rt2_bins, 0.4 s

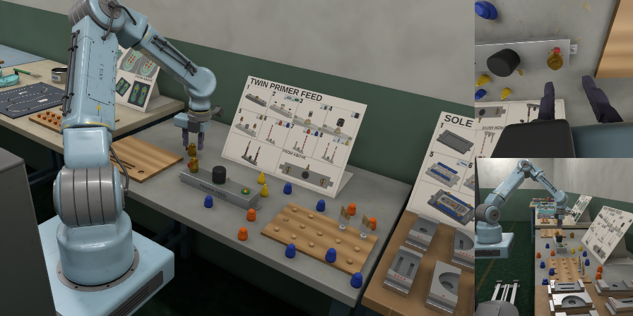R 521 90 119, 0 -1 -100, -15 99 -1, 40. Base. Camera -342 -562 662, 76 45 -47, 54 -84 7

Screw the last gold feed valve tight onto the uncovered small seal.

0 139 135 128 128 128 186 112 128 128 128
